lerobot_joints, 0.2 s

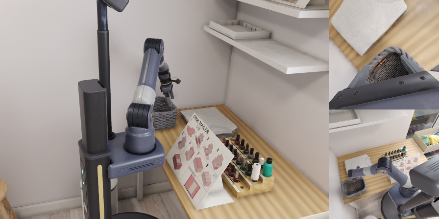R joints -53 50 71 -20 54 -81, 446 405 170, 28 -9 -96, -57 -82 -9, 94. Torso joints 534. Base. Camera -482 -1271 1034, 42 80 -44, 89 -45 4
{"j1.pos": -52.7, "j2.pos": 50.4, "j3.pos": 71.0, "j4.pos": -19.8, "j5.pos": 54.4, "j6.pos": -81.1, "grip.pos": 85, "t1.pos": 534.3, "forward.pos": 0.0, "left.pos": 0.0, "turn_left.pos": 0.0}

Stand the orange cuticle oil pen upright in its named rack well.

{"j1.pos": -54.2, "j2.pos": 51.6, "j3.pos": 69.6, "j4.pos": -18.7, "j5.pos": 54.0, "j6.pos": -89.0, "grip.pos": 85, "t1.pos": 534.3, "forward.pos": 0.1, "left.pos": 0.0, "turn_left.pos": 0.0}
